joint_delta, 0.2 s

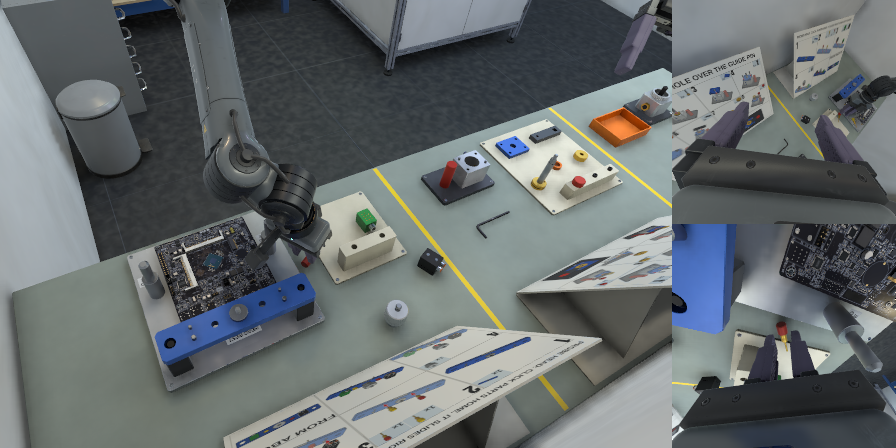R joints -12 12 14 72 -57 -58 -73, 254 -314 895, -9 23 -97, -93 -36 0, 22. L joints 19 35 -23 105 -66 -18 -125, 495 107 1239, 32 -68 -66, -84 -53 15, 94. Torso joints 771. Base. Camera 618 -595 1563, -45 43 -79, 62 78 7

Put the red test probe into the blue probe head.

R505504490487512508490500
